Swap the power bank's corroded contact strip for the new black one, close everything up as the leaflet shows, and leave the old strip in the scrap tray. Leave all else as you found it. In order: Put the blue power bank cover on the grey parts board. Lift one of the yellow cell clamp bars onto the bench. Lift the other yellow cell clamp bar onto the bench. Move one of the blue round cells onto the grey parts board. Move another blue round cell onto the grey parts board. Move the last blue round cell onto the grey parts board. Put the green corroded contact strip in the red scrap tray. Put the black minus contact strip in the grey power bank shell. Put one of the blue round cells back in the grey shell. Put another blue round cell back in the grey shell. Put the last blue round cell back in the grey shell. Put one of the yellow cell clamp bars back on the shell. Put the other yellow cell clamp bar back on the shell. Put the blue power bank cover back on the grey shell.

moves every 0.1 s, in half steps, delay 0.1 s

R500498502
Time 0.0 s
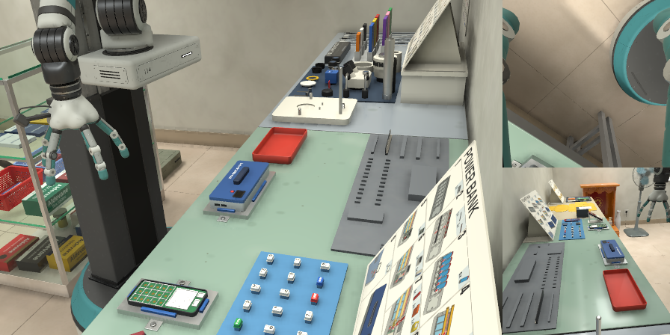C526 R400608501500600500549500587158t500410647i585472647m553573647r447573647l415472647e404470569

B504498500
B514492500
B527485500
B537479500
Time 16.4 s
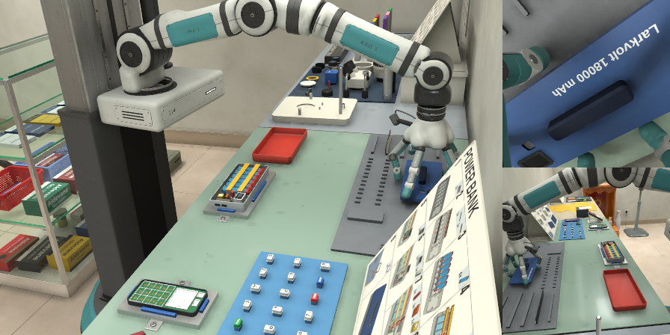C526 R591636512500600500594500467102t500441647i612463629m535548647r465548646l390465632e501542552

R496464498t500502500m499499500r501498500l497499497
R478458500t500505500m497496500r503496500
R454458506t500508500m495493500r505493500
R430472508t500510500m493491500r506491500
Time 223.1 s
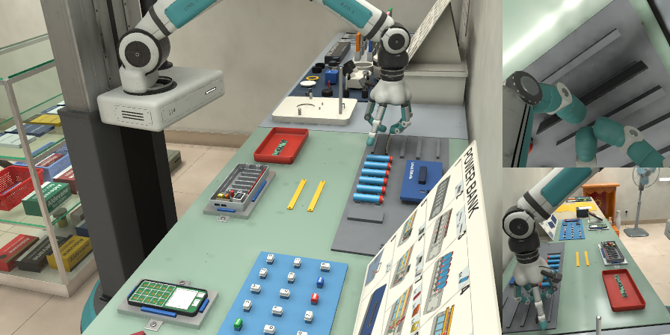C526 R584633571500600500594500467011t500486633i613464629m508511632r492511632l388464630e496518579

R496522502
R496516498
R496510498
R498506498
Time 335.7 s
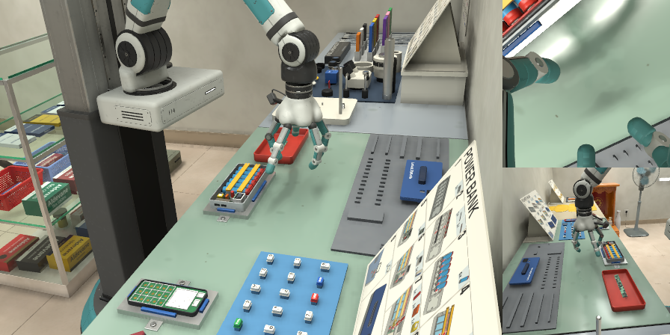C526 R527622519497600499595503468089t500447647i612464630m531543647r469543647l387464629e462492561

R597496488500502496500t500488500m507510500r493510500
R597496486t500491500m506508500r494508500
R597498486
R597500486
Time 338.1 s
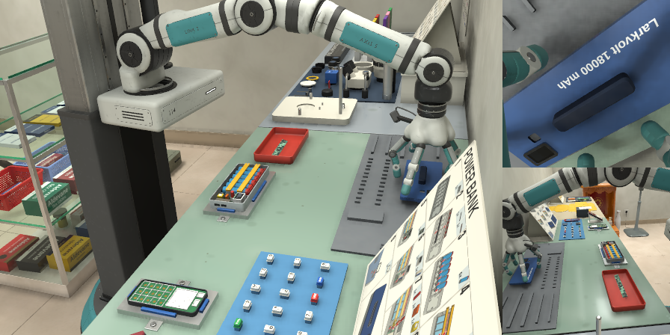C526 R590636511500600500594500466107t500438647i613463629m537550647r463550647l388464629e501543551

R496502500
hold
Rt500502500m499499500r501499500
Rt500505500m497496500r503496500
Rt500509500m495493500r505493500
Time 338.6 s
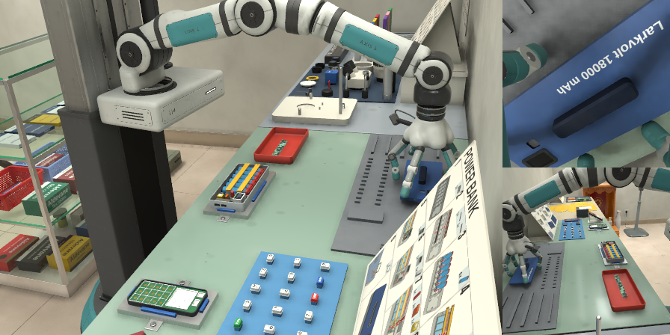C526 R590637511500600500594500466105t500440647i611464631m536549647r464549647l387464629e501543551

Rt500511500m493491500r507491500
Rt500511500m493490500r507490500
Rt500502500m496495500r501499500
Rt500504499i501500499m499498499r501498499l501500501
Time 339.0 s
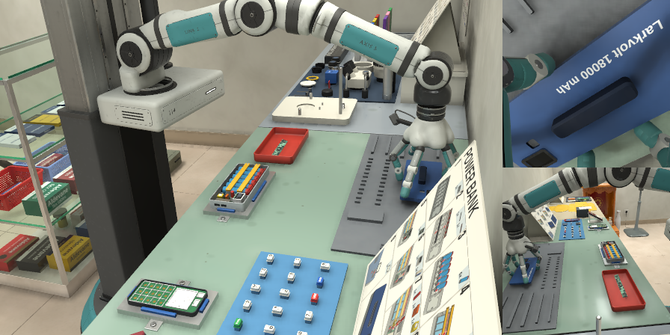C526 R590637511500600500594500466091t500446647i611464631m531543647r469543647l387464629e501543551

Rt500509498i498501502m497495499r503495499l504501503
Rt500513497i495502504m495492498r506491498l506502505
R498494498i493502506r505491499l506502505
R498488498t500513498i493502505m495490499r505490499l506502505
R496482500i494502505l506502505
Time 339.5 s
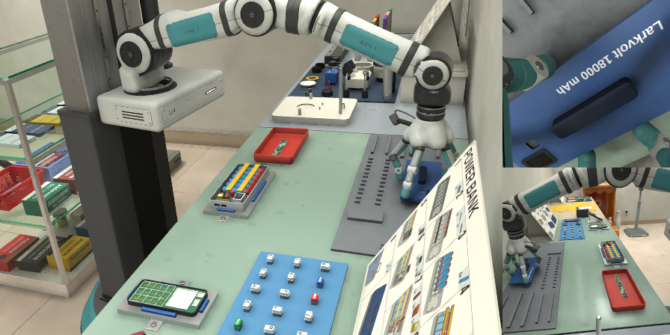C526 R590636511500600500594500466089t500448646i606466635m530543646r470543646l393465633e501543551

R496478502i494502504l506502504
R496484500i494502504l506502504
Ri497501502m496490498r504490498l506502504
Ri496501503l506502504
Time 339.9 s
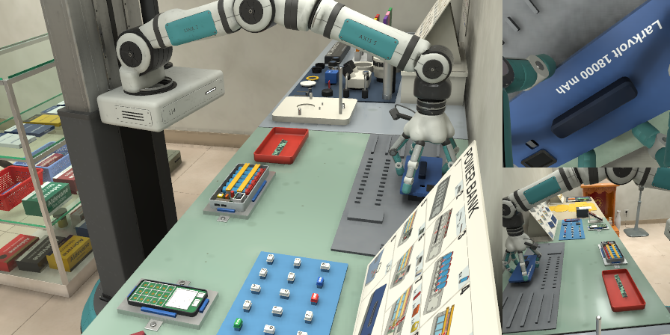C526 R590633511500600500594500466088t500448647i600468640m530543647r470543647l399467638e501541551

hold
R496492500i497501502r503490499l507502504
R492472503i499500500m497490499
R484450503
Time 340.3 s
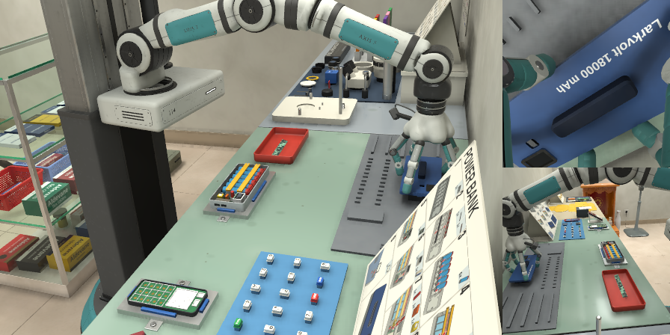C526 R590631512500600500594500466088t500447647i599468641m530542647r470542647l401468639e500539551

R458450506
R430462506
R412478505
R404490506
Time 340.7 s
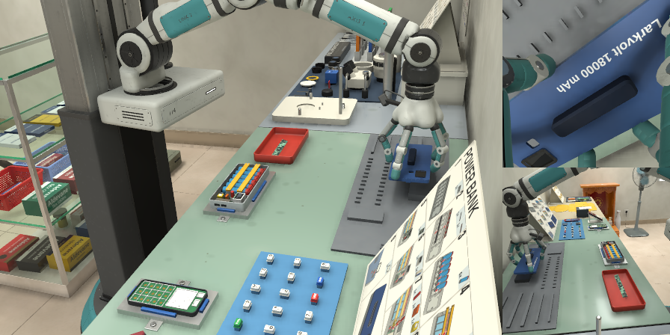C526 R579623513500600500594500466088t500447647i598468641m531542647r470542647l401468639e491520553

R400498504m497489498r502489498
R398502501
R396500499
R396496501
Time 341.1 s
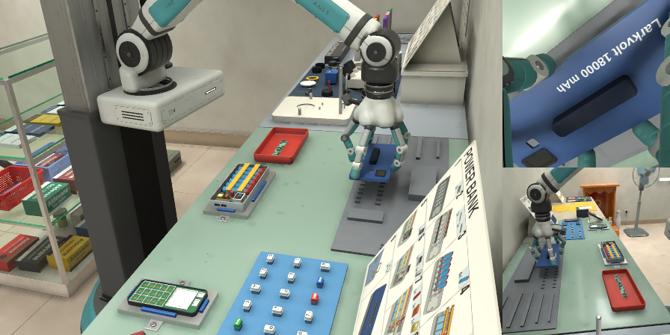C526 R557624513500600500594500466088t500447647i597468641m531542647r470542647l401468639e478505555

R396496505500498502500
R397496511
R399494511
R402494506r501489498
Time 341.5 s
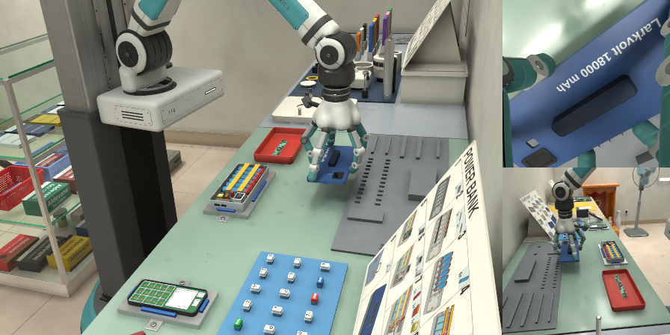C526 R531623515500600500594500467088t500447647i597468642m531542647r470542646l401468639e465495558

R400498506
R396500507
R394498507
R396496507
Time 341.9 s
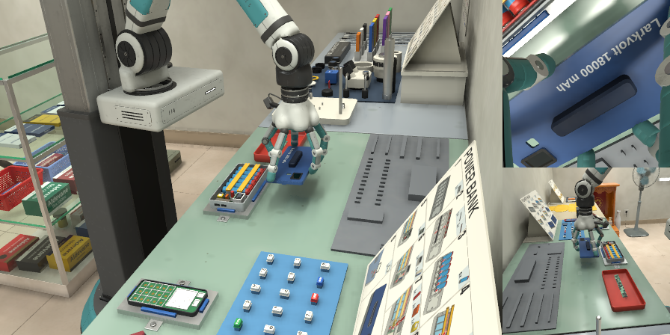C526 R509623516500600500594500467082t500451646i596468642m530539646r470539646l403468641e453488561

R402498506t500512498i504499498m493492499r508493499l506502503
R410502504t500511496m490492497r511493498l505502503
R516498499500500500500t500499497i518495486m496500497r505500497l480494486
Rt500497499m499502499r500501499
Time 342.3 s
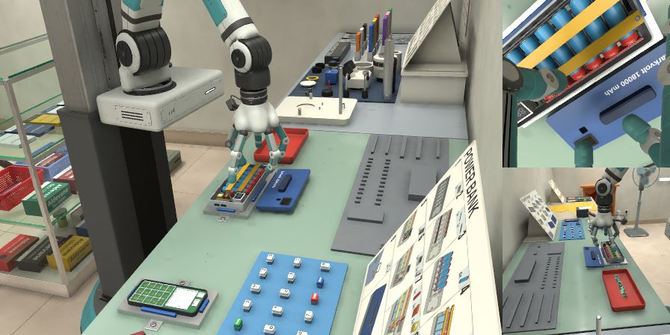C526 R493623517501600500594500467056t500465643i598468641m522529644r478530644l409470644e446485564

R524500500t500498500i511497491m501502500r499501499l483495488
Rt500506497i501499499m497496497r503496497l501500500
Rt500510496i494501505m495493496r505493496l506502505
Rt500507496i494502505l506502505
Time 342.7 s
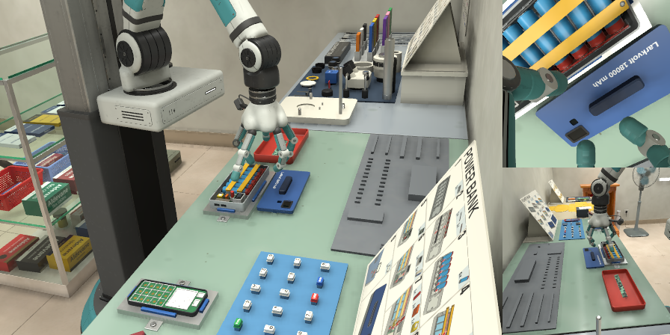C526 R500623517500600500594500467051t500467640i609464632m520528641r480528641l393465634e448485563

R502502500t500495499i503499497m503504499r498503499l494498495
R514518497t500496496m502503496r498503496
R526534496t500500494m500500493r500500493
R534542495t500507495i503499497m496494494r504495494
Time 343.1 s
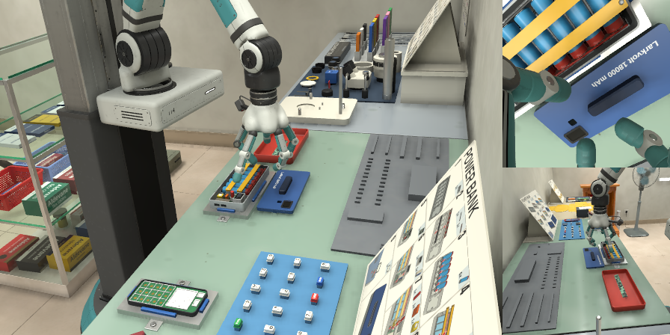C526 R502626516500600500594500467053t500466637i611464631m521529638r480528638l389464631e452488560

R534542493t500510497m494492496r506492496
R528536496m495492498r505493499
R522526498500498498500m496495500r503497500
R510512499t500496501m499499499r501499499
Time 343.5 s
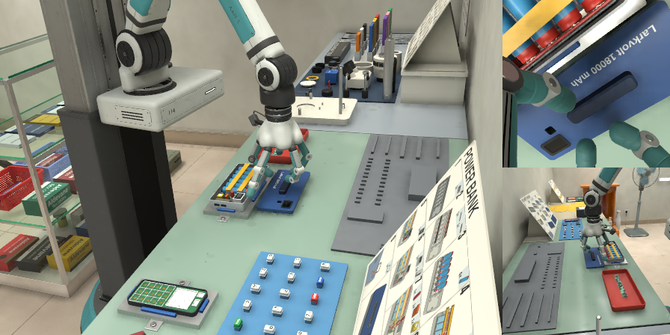C526 R510635515500600500595500468033t500476632i613463629m515520633r485520633l387463629e460493555

Rt500502497i497501503m495493496r505493496l503501503
Rt500502500i501500500m499499500r501498500l499500500
Rm500500501
R500500500i501500499
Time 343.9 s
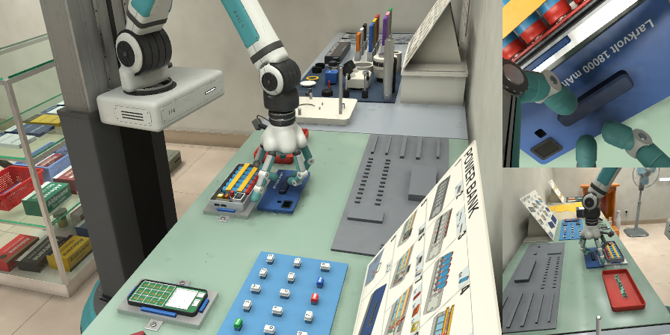C526 R510636515501600500595499468027t500477631i613463630m512517631r488517631l387464629e460493555

R500512498
R498524498i501499498
R498524498i503499497
R498516500
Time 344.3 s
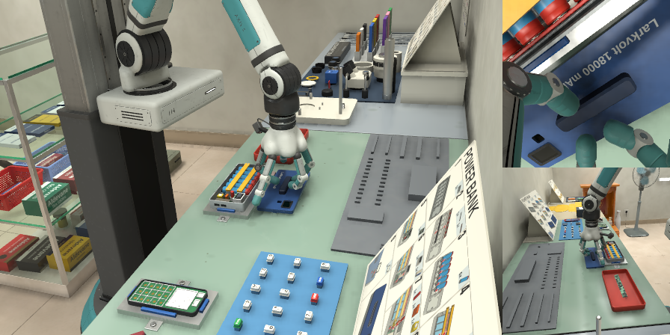C526 R510640515500600500595500468029t500477633i610464632m513518633r487518632l388464630e463495553

R498508500i502499498
R498502500i503499497
hold
Rt500503500i502500498m498497500r502497500
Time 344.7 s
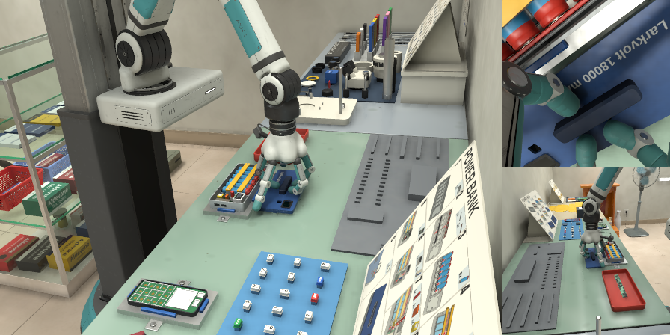C526 R510641515501600500595499468029t500477632i612464630m513518633r487518632l388464630e463496553

Rt500505500m497496500r503496500
R498498500
R498494500t500504500m497496500r503496500
R498486500t500504500m497496500r503496500
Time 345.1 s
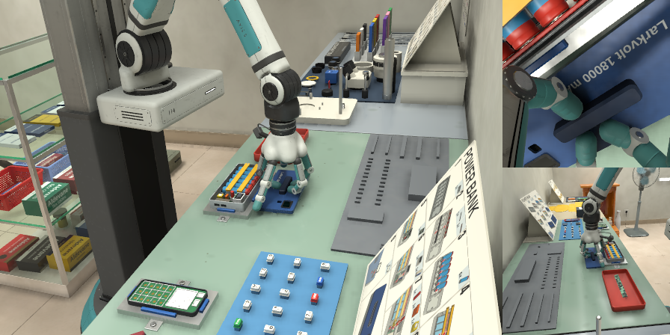C526 R510640515501600500595499468018t500483632i610465632m510514633r490514633l388464630e463496553

R498476500t500505500m497496500r503496500
R498478502t500505500m497496500r500499500
R500488502t500499500m497496500r499501500
Rt500502498i502499498m498498498r502497498l500500499
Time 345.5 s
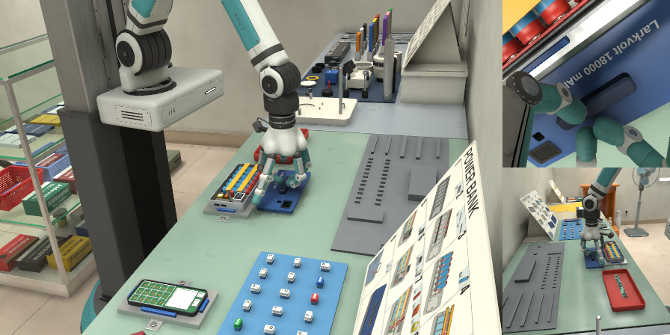C526 R510637515501600500595499468011t500486633i610465632m507510633r491512633l388464630e461494555

Rt500502500i503499497m499499500r501499500l499499499
Rt500502500r502498500
Rt500501499i501499498m498497499r501499499l498499498
Rt500501500i502499498m499499500r501499500l498499498
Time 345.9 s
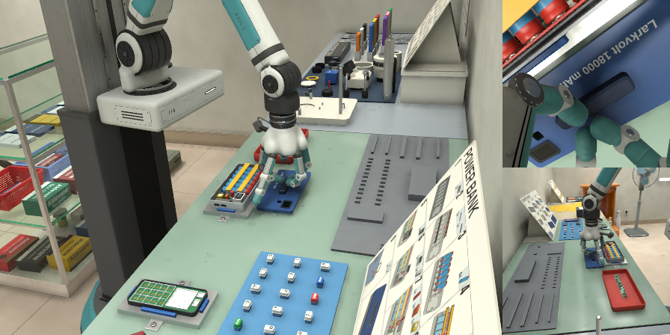C526 R510637515501600500595499468007t500488631i610464632m506508632r492510632l388463630e461494555

R496498500t500496501i504499496m503504500r499502500l499500499
R496498500500498500500t500492501i504499496m505508500r496506500
R496502500t500490501m506509500r495508500
R496508500i503499497r496506500
R498512500i502499498
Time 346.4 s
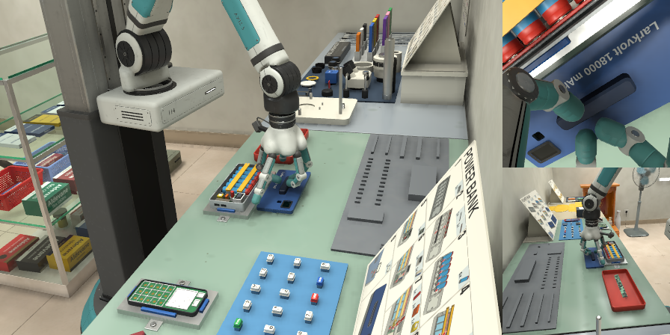C526 R510638515500600500595500469024t500479633i610464632m512516632r488517632l387463629e462494554

R498512500
R498508500i503499497
hold
hold
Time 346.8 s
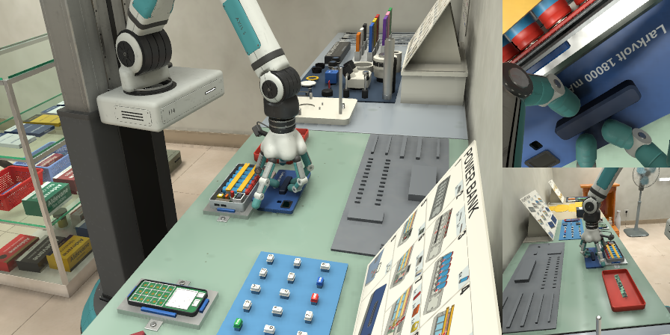C526 R510640515500600500595500469027t500478633i611464631m513517632r487518633l387463629e463495553

Rt500502500i502499498m499499500r501499500
Rt500505500m497496500r503496500
Rt500505500
Rt500505500i501500499m497496500r503496500
Rt500505500m497496500r503496500
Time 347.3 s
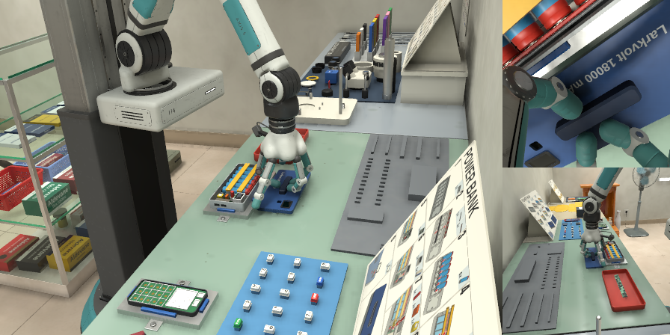C526 R510640515500600500595500469018t500483633i613463629m510514633r490514633l387463629e463495553

Rt500505500m497496500r503496500
Rt500501499m500499499r500499499
Rt500503497i500500499m498497497r502497497l502501502
Rt500506494i497501502m497494494r503495494l506502505
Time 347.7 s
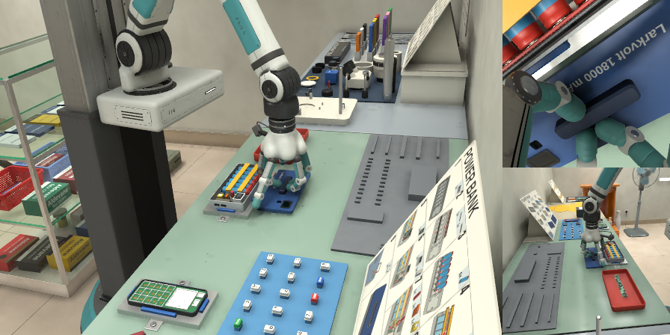C526 R510640515501600500595500469016t500485633i611464631m509513633r491513633l387464629e463495553

R498500500t500508493i494502505m496493494r504493494
Rt500508494i494502505l506502505
Ri496501503l506502505
R498494500i498501502l506502505
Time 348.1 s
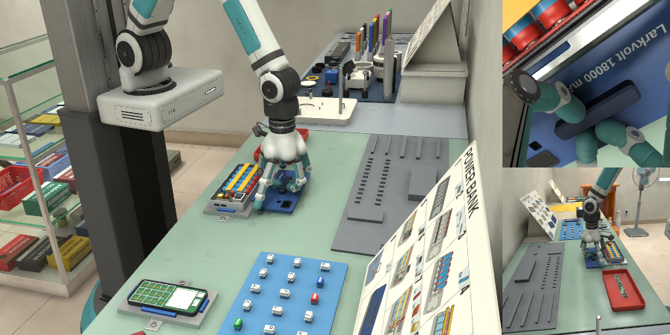C526 R510640515501600500595499469015t500485632i602467638m509513633r491513632l394466635e463495553

R498490500l506502504
R500484498i498500501l506502504
R500480498l507502504
R500486500
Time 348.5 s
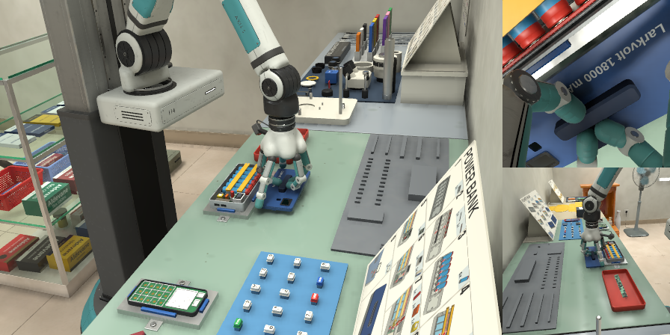C526 R510637515501600500595499469015t500485632i601467639m508513633r491513632l399468639e461494555

R498494500i496501502m497492495l507502504
hold
Ri495502503l507502504
R498494500i494502503r502493496l507502504
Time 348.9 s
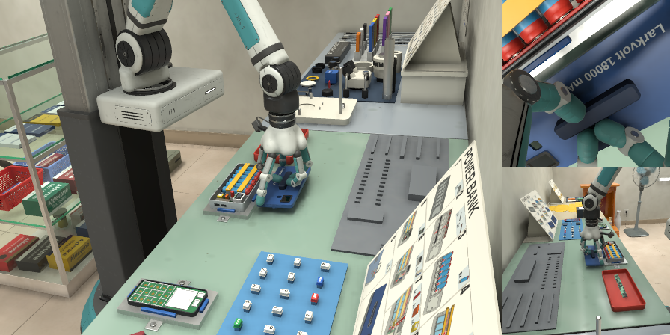C526 R510636515500600500595500469014t500485633i597468641m508513633r493513632l405469642e461494555

R494474499
R484456497
R458458502t500509493i495502503r501494497
R434472506500502500500
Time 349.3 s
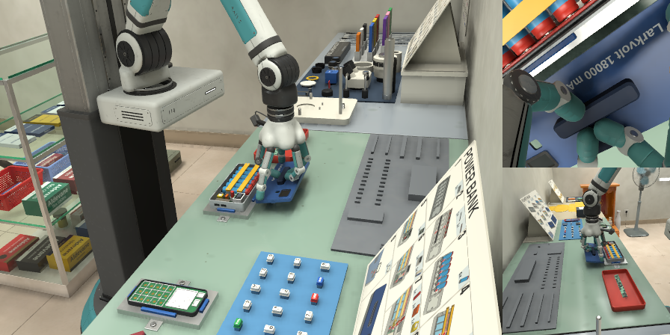C526 R506629515501600500595499469013t500484634i593470643m508512632r493512632l408470644e455489558

R424484508
R425492510
R433500510
R442508507
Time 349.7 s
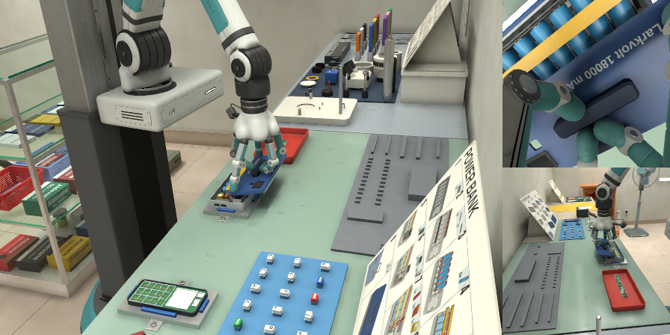C526 R491628516501600500595499468013t500484634i591470644m508512632r493512632l409470644e446485562

R460516505t500510491i499500500m498493495r500494497
R478518504
R490510503
Rt500510492i498501501m499493495r499494497
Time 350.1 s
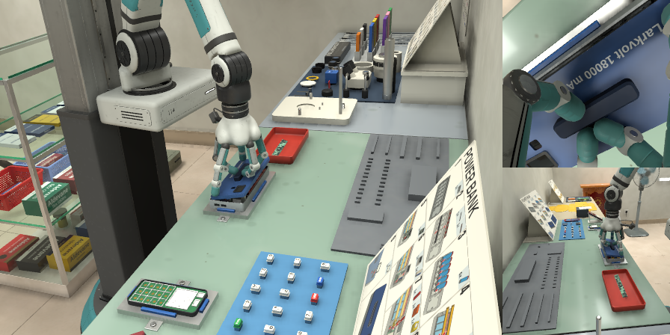C526 R484631517501600500595499468014t500485633i592470644m508512632r493512632l409470644e445485562

hold
hold
R496496500t500508493m500493496r498494498
R494492502t500507494m501494497r497495499
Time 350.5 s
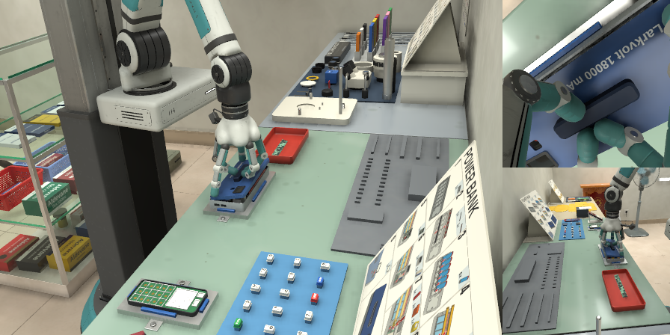C526 R484630517500600500595500468013t500484634i591470644m508512632r492512632l409470644e444485562

R496494502m501495498r496496500
Rt500506495m502496499r497497501
Rr497498500
Ri499500500m502497499l501500500
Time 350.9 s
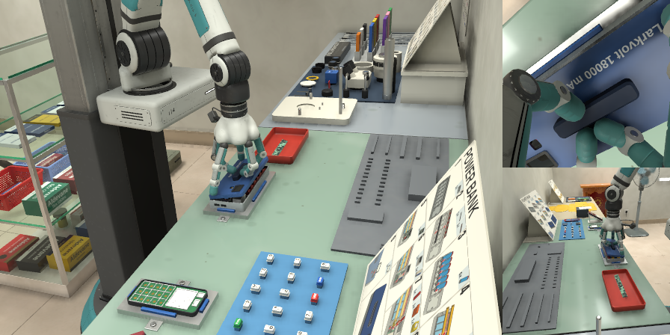C526 R484630518501600500595499468014t500484634i591470644m509512633r491512633l409470645e444485562

Ri501500499l499500499
Rt500505495i502499499l498500499
R498498500500500502500i503499499l497499498
R500498500503500510500t500505496i503499498m501497499l497499498
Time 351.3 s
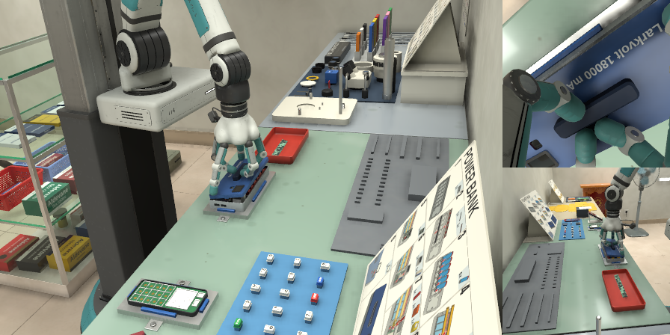C526 R484630518500600500595500468015t500484633i593470643m509512632r490512633l408470644e444485562

R502500500508500519500i503499498l497499498
R504502500508500521500r500498499l497499499
R504504500506500520500i503499499l498499499
R500502500503500512500
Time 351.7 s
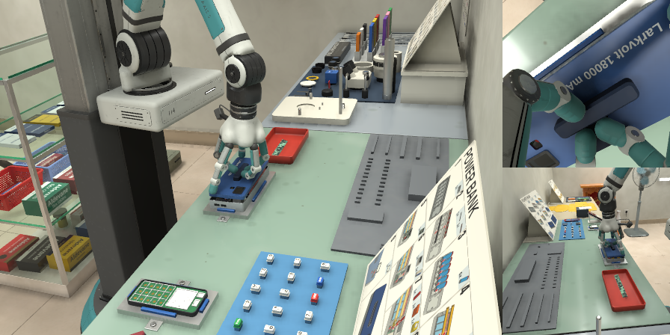C526 R484630518485599505594516468015t500485633i596469641m509513633r490513633l404469642e450487559

hold
R498498500
hold
hold
hold
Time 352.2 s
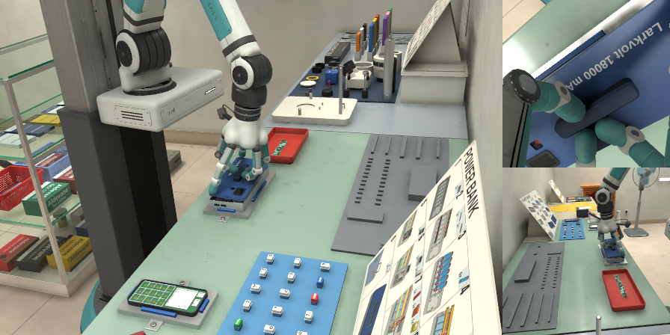C526 R484631518483598505593517468015t500485633i597468641m509513633r490513633l404468641e451488558

R496498500497502492500
R496498502495504486500i500500499l499500499
R496498502495504490500
hold
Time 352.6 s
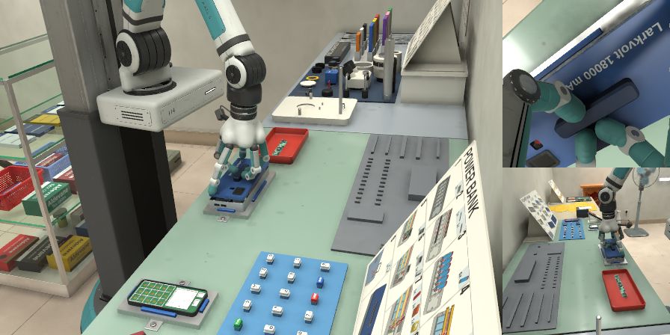C526 R484631518490599503593511466015t500485633i596468641m509513633r490513633l404468641e448487560

hold
R498500498500498498500
R498502498
R498502498
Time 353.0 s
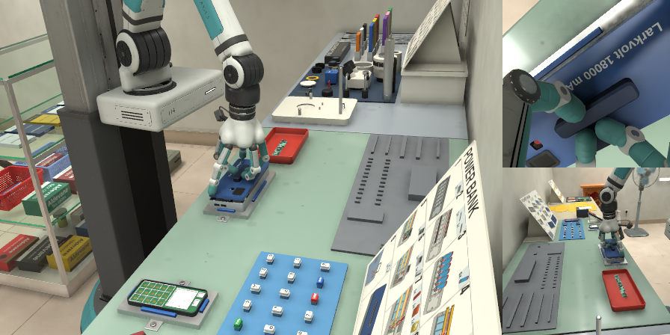C526 R484631518491600503594510466015t500485633i597468640m509513633r490513633l403468640e448487560

R500500498
hold
R500498502
hold
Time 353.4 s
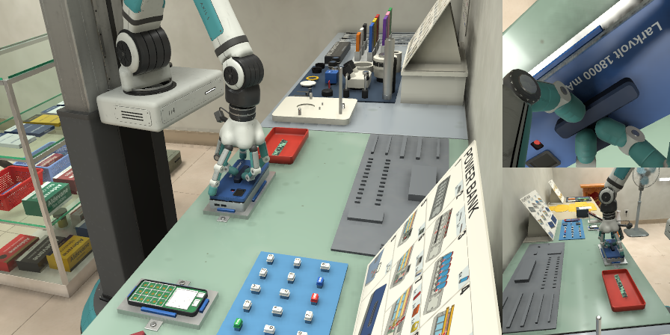C526 R484631518491600503594510466015t500485633i597468640m509513633r490513633l403468640e449487559

R498500502
hold
R496498500
R498500500
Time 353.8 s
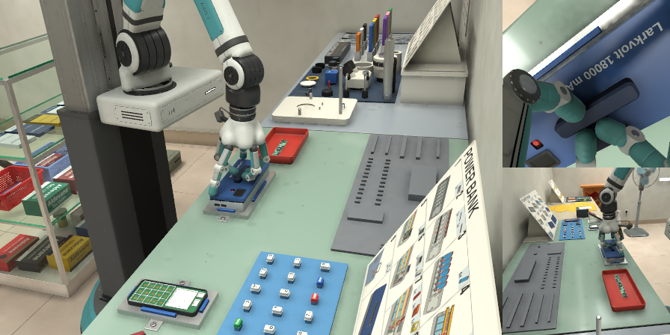C526 R484631518491600503594510466015t500485633i597468640m509513633r490513633l403468640e448487559

R498502500
R498502500
R498502500
hold
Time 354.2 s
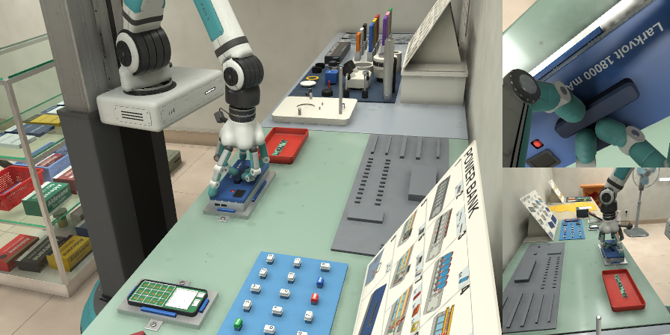C526 R484632518491600503594510466015t500485633i597468640m509513633r490513633l403468640e449487559

hold
hold
R498500498
Rt500504497m499497499r501497498
R498500498
